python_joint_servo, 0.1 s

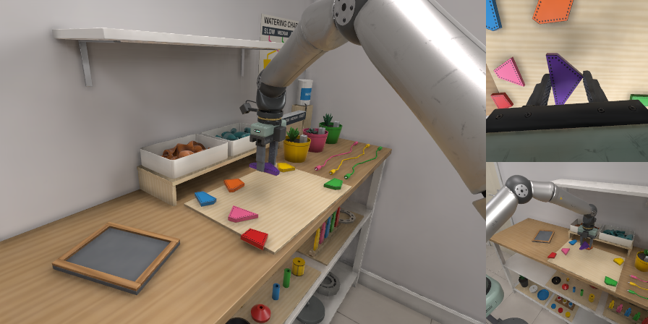R joints 26 47 -10 71 8 62 -38, 582 -335 107, 0 0 -100, 2 -100 0, 50. Torso joints 500. Base. Camera 178 301 401, 57 -74 -36, -79 -62 3
arm.servo_j([0.457, 0.815, -0.167, 1.248, 0.136, 1.088, -0.656])
arm.gripper.move(0.050)
torso.move(0.500)
base.move(0.000, 0.000, 0.000)

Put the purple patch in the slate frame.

arm.servo_j([0.390, 0.766, -0.155, 1.337, 0.123, 1.047, -0.628])
arm.gripper.move(0.047)
